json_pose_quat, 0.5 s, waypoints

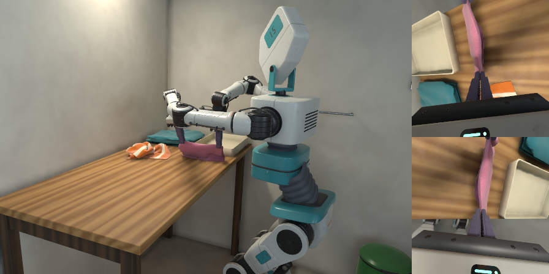R 385 -47 895, 16 -32 -93, 20 -92 35, 5. L 583 -1 893, -2 -35 -94, -20 92 -34, 4. Base. Camera -400 1242 1290, 54 -81 -23, -82 -56 4
{"right": {"position": [0.385, -0.047, 0.895], "rotation": [0.170, 0.977, 0.115, 0.061], "gripper": 0.005}, "left": {"position": [0.583, -0.001, 0.893], "rotation": [0.026, 0.098, -0.979, 0.178], "gripper": 0.004}, "base": [0.000, 0.000, 0.000]}

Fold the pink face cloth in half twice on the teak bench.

{"right": {"position": [0.379, -0.025, 0.871], "rotation": [0.197, 0.972, 0.115, 0.065], "gripper": 0.000}, "left": {"position": [0.578, 0.022, 0.870], "rotation": [0.021, 0.095, -0.974, 0.206], "gripper": 0.000}}
